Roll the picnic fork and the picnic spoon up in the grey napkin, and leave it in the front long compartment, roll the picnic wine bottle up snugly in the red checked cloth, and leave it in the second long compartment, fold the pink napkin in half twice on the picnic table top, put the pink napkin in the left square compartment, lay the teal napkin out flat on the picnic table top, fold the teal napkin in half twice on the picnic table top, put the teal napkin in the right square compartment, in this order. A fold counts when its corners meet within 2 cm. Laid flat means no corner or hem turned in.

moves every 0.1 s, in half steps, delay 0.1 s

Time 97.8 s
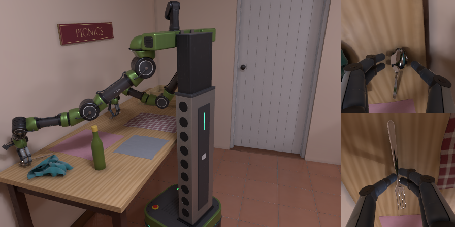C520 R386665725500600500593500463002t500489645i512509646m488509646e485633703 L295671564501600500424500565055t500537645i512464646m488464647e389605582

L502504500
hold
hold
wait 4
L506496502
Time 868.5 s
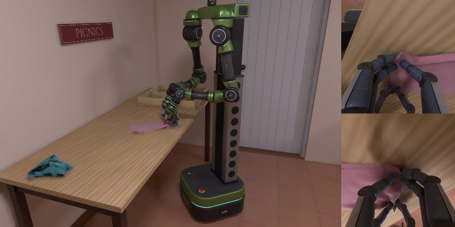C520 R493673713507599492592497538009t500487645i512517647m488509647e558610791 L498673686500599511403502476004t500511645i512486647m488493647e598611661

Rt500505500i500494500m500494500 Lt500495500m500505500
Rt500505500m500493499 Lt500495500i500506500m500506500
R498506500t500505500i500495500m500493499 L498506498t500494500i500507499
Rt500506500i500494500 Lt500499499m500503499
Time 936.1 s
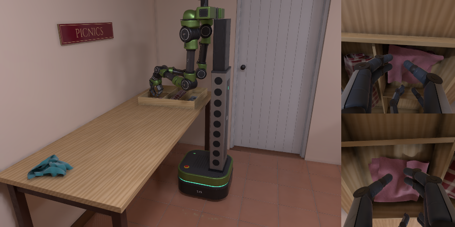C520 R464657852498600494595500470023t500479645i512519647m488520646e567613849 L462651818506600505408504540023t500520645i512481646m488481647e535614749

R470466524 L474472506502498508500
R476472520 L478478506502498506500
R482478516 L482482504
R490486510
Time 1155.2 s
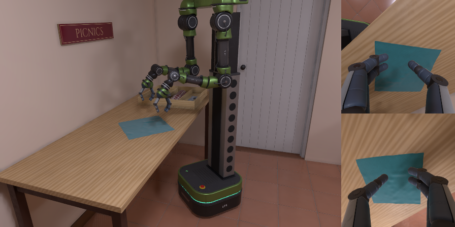C520 R450636728491599496592510538046t500468645i512531647m488531647e541594786 L482637660491599496412490454045t500532645i512470647m488469646e586594683

R462544476502498494500 L446538489502504496500
R462550476502498496500 L446544491502504496500
R464550478502500496500 L450546491502504496500
R468552482502500496500 L456548491502506494500
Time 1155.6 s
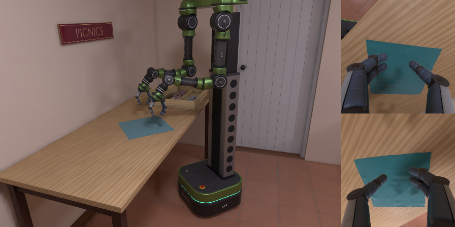C520 R444644724494600497592506539047t500467645i512531647m488532647e534594781 L473644659494600498411493456047t500532645i512469647m488469646e576594681

R472552484502500496500 L460550490502506494500
R476554486502498494500 L466552492502506494500
R478554488502498496500 L474554494502504496500
R484556490502498496500 L480554494502504496500
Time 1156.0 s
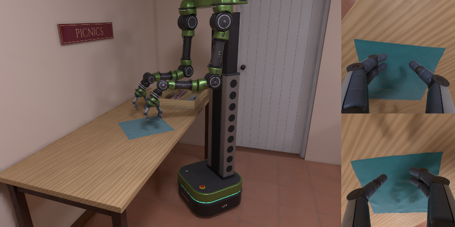C520 R439653721498600499592503539047t500467645i512532647m488532647e527593777 L466653657498600499409497459047t500532645i512469647m488468646e568593680

R490556494502498496500 L488556496502504496500
R496558496 L494554498
R500558500 L500558500
R502558500 L502558500
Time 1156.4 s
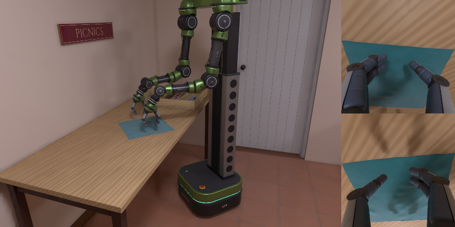C520 R437663720500600500592500540047t500467645i512532647m488532647e524593775 L464662657500600500408500460047t500532645i512469647m488468646e564592679

R502548500500500500500 L504552500
R502536500 L502540500
R502520500 L502522500
hold
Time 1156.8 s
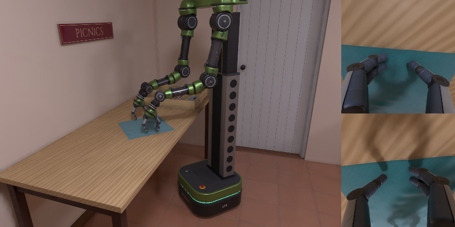C520 R437671720500600500592500540047t500467645i512532647m488532647e522592773 L464671656500600500408500460047t500532645i512469647m488468646e562592678

hold
hold
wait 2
R500500500 L500502500
R498504500 L498506500
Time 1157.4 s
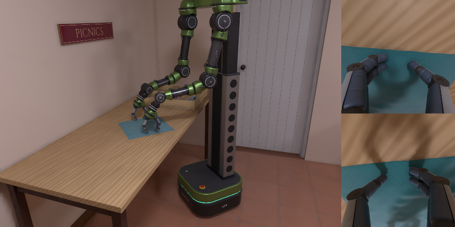C520 R437672720500600500592500540047t500467645i512532647m488532647e522592773 L464671656500600500408500460047t500532645i512469647m488468646e562592678

R498506498 L496508498
R500506500 L498510498
R500506500 L500508500
R502506500 L502508500
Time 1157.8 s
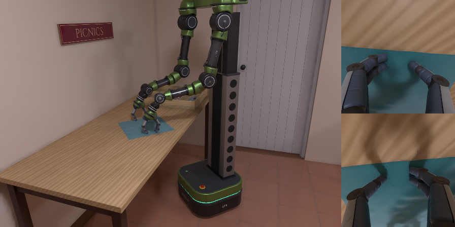C520 R436673720500600500592500540048t500467645i512532647m488532647e522592773 L463673656500600500408500460047t500532645i512468647m488468646e561591678

L502508502
hold
hold
L502506500
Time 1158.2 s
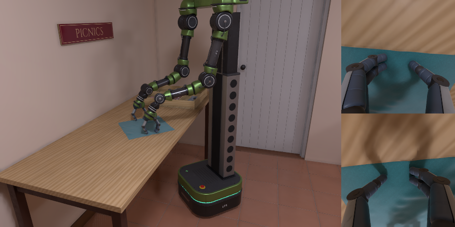C520 R436673720500600500592500540048t500467645i512532646m488532647e521592773 L463673656500600500408500460047t500532645i512468646m488468646e560591678

Lm500500501
L504506500500500500500
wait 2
Rt500504500i500496500m500496500 Lt500496500i500504500m500504500
Ri500495500m500495500 Li500505500m500505500
R502504500t500505500 Lt500495500
Rt500505500i500496500m500495500 Lt500495500i500504500m500505500
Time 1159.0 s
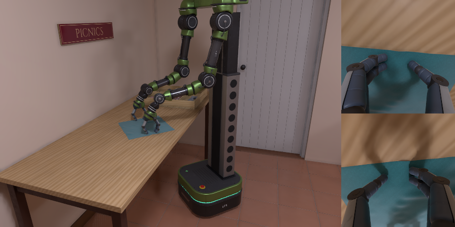C520 R436673720500600500592500540043t500470645i512530646m488529647e521592773 L463673656500600500408500461042t500530645i512471646m488471646e560591678

Ri500496500m500495500 L504504502i500504500m500505500
Rt500504500i500496500m500495500 Lt500495500i500504500
Rt500504500i500496500m500495500 L504506502t500495500i500504500m500504500
R502506502t500504500i500496500m500495500 Li500504500m500504500
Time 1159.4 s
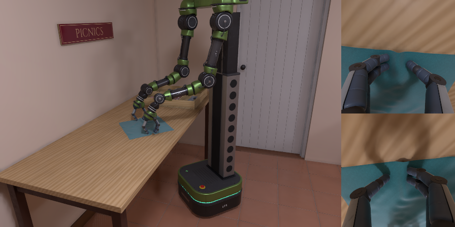C520 R436673720500600500592500540034t500474645i512526646m488525646e521592773 L463673656500600500408500461034t500525645i512474646m488475646e560591678

Rt500504500i500496500m500495500 Lt500495500i500504500m500504500
Rt500504500i500496500m500495500 Lt500495500m500504500
R504504502t500504500i500496500m500496500 Li500504500m500504500
Rt500504500m500496500 Lt500495500m500504500
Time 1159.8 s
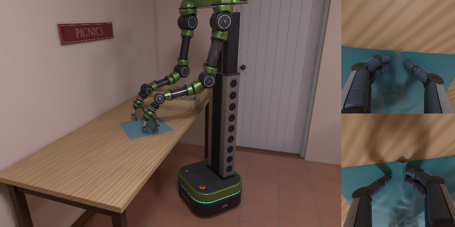C520 R436673720500600500592500540026t500478645i512522646m488520646e521592773 L463673656500600500408500461025t500521645i512478646m488479646e560591678

Rt500504500i500497500m500496500 Lt500495500i500504500m500504500
R504506502t500504500i500497501m500496500 Lt500495500i500503501m500504501
Rt500504500i500497501m500496500 Lt500495500i500503501m500504501
Rt500504500i500496500m500496500 Lt500495500i500504500m500504500
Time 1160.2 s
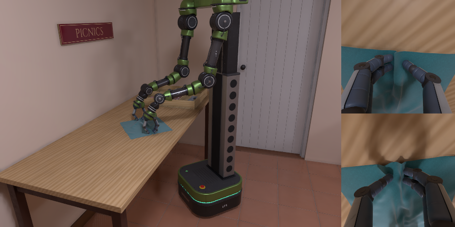C520 R436673720500600500592500540018t500482645i512518646m488516646e521592773 L463673656499600500408499460017t500517645i512482646m488483646e560591678

Rt500504500i500496500m500496500 L504508500t500495500i500504500m500505500
Rt500504500i500496500m500496500 Lt500495500i500504500m500505500
Rt500504500i500496500m500496500 Lt500495500i500504500
Rt500504500i500496500m500496500 Lt500495500i500504500m500505500
